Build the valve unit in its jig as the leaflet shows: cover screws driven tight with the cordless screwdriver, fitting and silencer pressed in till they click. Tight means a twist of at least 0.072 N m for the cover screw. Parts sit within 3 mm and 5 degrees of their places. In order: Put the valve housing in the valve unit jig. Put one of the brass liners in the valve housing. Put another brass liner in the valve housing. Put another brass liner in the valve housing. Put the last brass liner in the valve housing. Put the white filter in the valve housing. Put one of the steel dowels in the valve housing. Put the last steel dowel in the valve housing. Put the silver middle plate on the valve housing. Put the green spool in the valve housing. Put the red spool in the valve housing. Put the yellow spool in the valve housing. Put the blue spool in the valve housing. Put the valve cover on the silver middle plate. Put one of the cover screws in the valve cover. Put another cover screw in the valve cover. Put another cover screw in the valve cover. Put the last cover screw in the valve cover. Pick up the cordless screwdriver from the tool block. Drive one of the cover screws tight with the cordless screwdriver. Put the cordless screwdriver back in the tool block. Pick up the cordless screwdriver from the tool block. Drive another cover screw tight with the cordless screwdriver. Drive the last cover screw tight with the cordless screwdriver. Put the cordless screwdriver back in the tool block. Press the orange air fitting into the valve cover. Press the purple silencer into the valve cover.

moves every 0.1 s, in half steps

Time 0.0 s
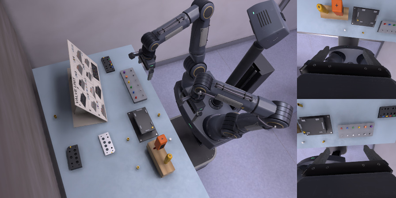C559 R527774454500600500457500590110e589698498 L576751385500600500457500590110e650696358

R503498500 L503498500
R503494500 L503494500
R503480500e500482500 L503480500e500482500
R501462501e500464500 L501464501e500464500
R501450501e500456500 L501452501e500454500
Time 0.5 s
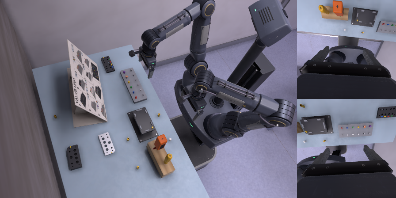C559 R527769454500600500457500590110e590695498 L576746385500600500457500590110e649693358

R503448500e501456501 L503450500e500456500
R503450500e500456500 L503450500e500456500
R503458500e500456500 L503456500e500456500
R503470500e496458499 L503468500e500458500
Re496474499 Le501474499
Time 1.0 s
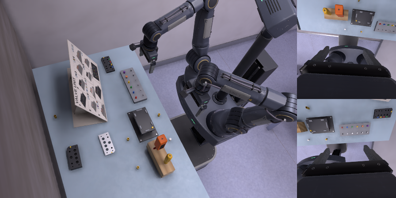C559 R527758454500600500457500590110e590683498 L576735385500600500457500590110e649681358

hold
R501498501
hold
hold
B500500499
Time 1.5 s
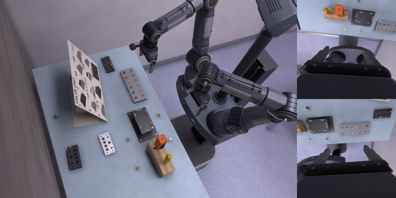C559 R527758454500600500457500590110e589682498 L576735385500600500457500590110e649680358

B503497492
B509492479
B516486465
B522480451
B526475441
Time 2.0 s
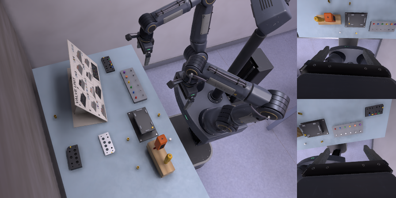C559 R521758470500600500468500595110e588682505 L562735395500600500468500595110e635680359

B529471431
B530470427
L503498503 B530470426
B530470427
B528473433
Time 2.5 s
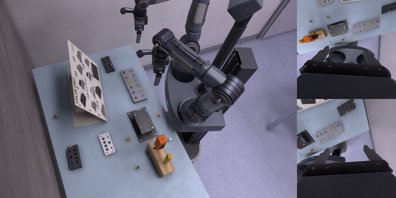C559 R514758508500600500494500600110e588682524 L533735425500600500494500600110e595680371

B525477442
B521480450
B515486466
B509492480
hold
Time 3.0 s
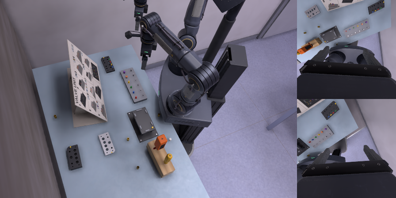C559 R514758528500600500508500600110e591682534 L523735443500600500507500600110e573680383

hold
hold
hold
hold
hold
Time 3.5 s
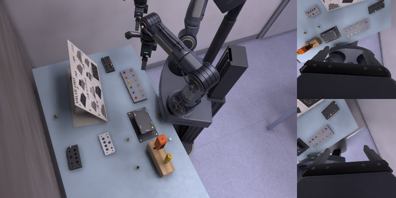C559 R514758527500600500508500600110e590682534 L523735443500600500507500600110e573680383

hold
L496502483500504500500
L488506465500510500496
L479512440500516500500
L471514425500520500493
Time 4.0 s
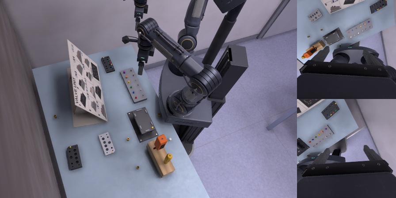C559 R515758527500600500508500600110e590682534 L519737434500600500516500599105e575681380

L465514411500524500500
L464512408499524501497
L466512410499524501500
L466512410500524500497
L465514411500524500500
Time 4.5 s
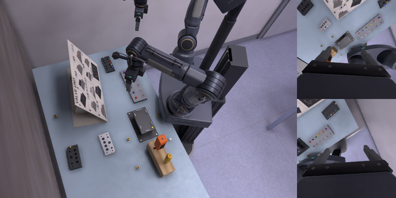C559 R515758527500600500508500600110e591682534 L510741410500600501537499593097e579682376

L465518411499524501497
L463520415499524501500
L461520418499524501497
L458524419499526501500
L454528420500526500500
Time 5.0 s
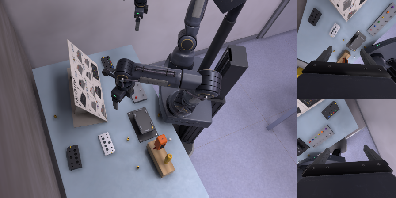C559 R515758527500600500508500600110e591682534 L499747387500600500557500582091e577682377

L447532422500524500500
L443534429499524501497
L436536437499524501500
L432538441499524501500
L431542448500522503500
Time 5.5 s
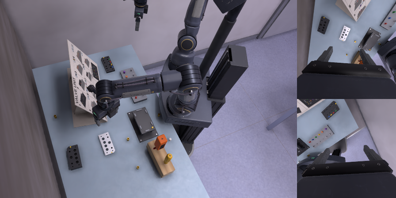C559 R514758527500600500508500600110e591682534 L482757370500600500574499568088e559683382

L434542454500520503500
L431544457499522501500
L427544458499522501497
L427544461500520500507
L426546463501520501505
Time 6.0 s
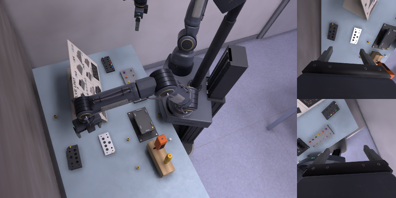C559 R514758527500600500508500600110e591682534 L463769358501600501585499552086e537693382

L426550465500522503500
L429554465500524503500e423568490
L436562466499524501500e430574488
L443570470499522501500e440576483
L456578477500514503500e451572483
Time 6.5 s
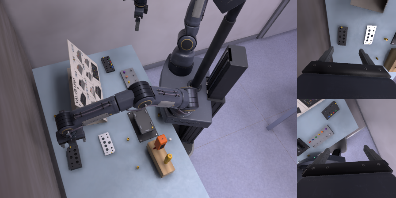C559 R514758527500600500508500600110e591682534 L446786348500600500594499534083e518711378

L465584485e458566486
L477588493
L489592498500500500503
L496596502
L499588501
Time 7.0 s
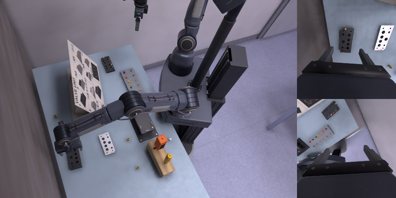C559 R515758527500600500508500600110e591682534 L441810346500600501594499533083e510726375

L502572504
L503546500499500501503
L503522500499500501496
hold
hold
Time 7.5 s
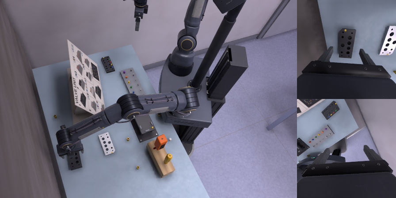C559 R515758527500600500508500600110e591682534 L441819346500600500594500533082e508731375

L501498501500500500507
hold
L503498500
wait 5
L503496503
hold
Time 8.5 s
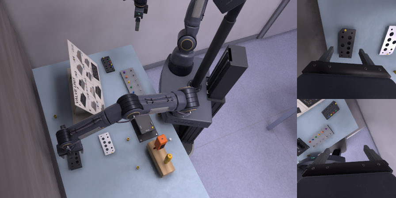C559 R515758527500600500508500600110e591682534 L441819346500600501594500533082e508731375

hold
hold
L503508500500500500503
L503518500500500500496
L503532500
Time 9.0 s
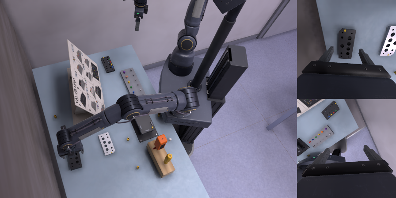C559 R515758527500600500508500600110e591682534 L441822346500600500594500533085e508732374

L501540499500500503493
L500546500
L500546500500500500491
L500536500
L500522500
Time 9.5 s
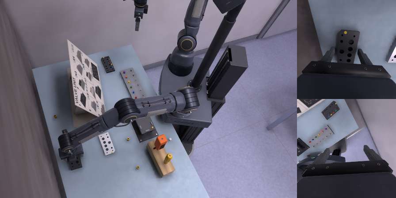C559 R514758527500600500508500600110e591682534 L441833346500600501594500533074e505739373

L501510501
hold
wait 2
L501498501500500500466
hold
hold
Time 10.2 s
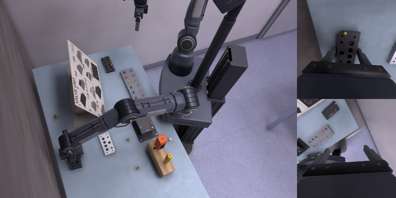C559 R515758527500600500508500600110e591682534 L441834346500600501594500533062e505740373

hold
hold
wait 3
L503482500499498501500
L503462500499494501500
L509438502500486500500
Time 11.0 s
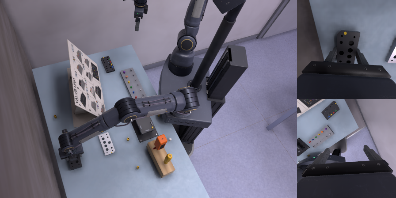C559 R514758527500600500508500600110e591682534 L441831346499600500594501535058e506737374

L517430508500480500500
L528438514500470500500
L536458519500464500500
L541468521500462500500e520446523
L543468521500462500500e521446524
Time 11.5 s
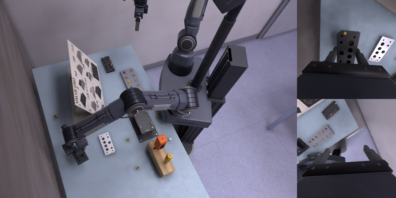C559 R515758527500600500508500600110e591682534 L448818350499600500581501559058e511721378

L544470523501464499500e522452523
L542470522501464499500
L542470522500462500500
L543472521500462500500
L542474519500462500500
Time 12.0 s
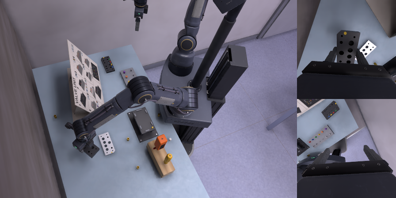C559 R515758527500600500508500600110e591682534 L459811356499600500556501583058e518709383

L541476521500462500500
L541478521500462500500
L542480522501462499500
L539484522501464499500
L538486521500462500500
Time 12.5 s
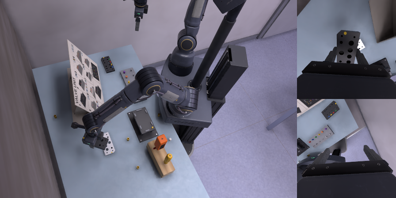C559 R515758527500600500508500600110e591682534 L469806361499600500524500597058e525700388

L536488519500462500500
L535490518500462500500
L536492519500462500500
L536494522501462499500
L536494522501464499500
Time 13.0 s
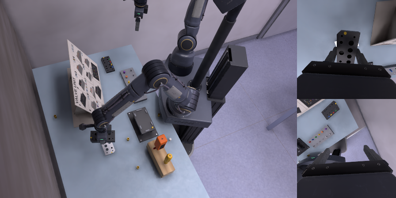C559 R515758527500600500508500600110e591682534 L478804367499600500488500599058e531694393

L536494522500464500500e515484528
L538496521500462500500e515484528
L538496521500462500500
L536496519500464500500
L535494521500464500500
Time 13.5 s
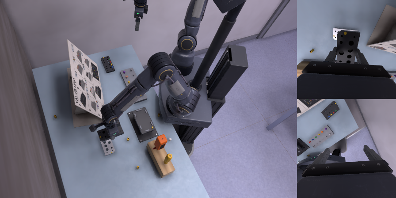C559 R515758527500600500508500600110e591682534 L488804373499600500455500589058e536689399

L535496521500462500500
L535496521500462500500
L536496522501464499500
L537496525501462499500
L538498524500462500500
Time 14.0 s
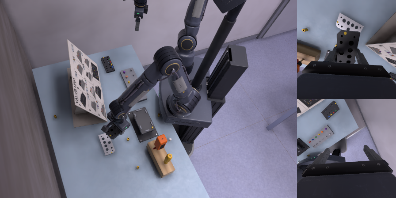C559 R515758527500600500508500600110e591682534 L497803379500600500427500568058e542686404

L541498524500462500500
L542500525500462500500
L542500525500462500500
L542500525500464500500
L541500526500462500500
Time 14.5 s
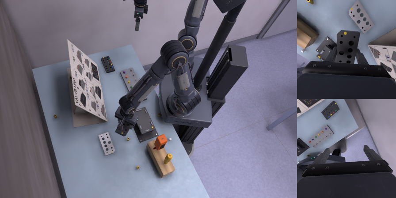C559 R515758527500600500508500600110e591682534 L507803385499600499408500539058e548683410

L541502526500462500500
L541502526500464500500
L542502525501462499500
L542502525501462499500e520500537
L542502525500462500500
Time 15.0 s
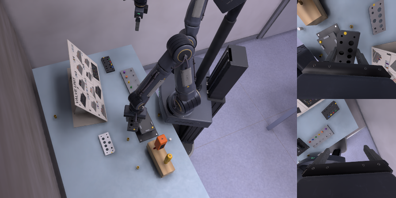C559 R515758527500600500508500600110e591682534 L517804392500600500400500504058e554682418

L539500525500464500500
L538502524500462500500
L538506521500462500500
L538518521500464500500
L535530521500468500500
